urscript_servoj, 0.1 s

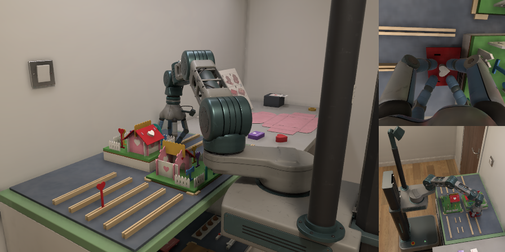R joints -19 59 56 56 -11 70 -77, 621 -246 46, 0 8 -100, 69 73 6, 33, tips 0 -26 157, 26 0 158, 0 26 157, -26 0 158. Torso joints 595. Base. Camera -152 761 470, 54 -80 -27, -83 -56 0
servoj([-0.3282, 1.0289, 0.9810, 0.9849, -0.1925, 1.2193, -1.3369])
rq_move(202)
set_thumb([0.000, -0.026, 0.157])
set_index([0.026, 0.000, 0.158])
set_middle([0.000, 0.026, 0.157])
set_ring([-0.026, 0.000, 0.158])
set_torso([0.595])
set_base([0.000, 0.000, 0.0000])

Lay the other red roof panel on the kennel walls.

servoj([-0.3318, 1.0316, 0.9793, 0.9883, -0.1911, 1.2178, -1.3373])
rq_move(217)
set_thumb([0.000, -0.021, 0.157])
set_index([0.020, 0.000, 0.158])
set_middle([0.000, 0.021, 0.157])
set_ring([-0.020, 0.000, 0.158])
set_base([0.000, 0.000, 0.0005])
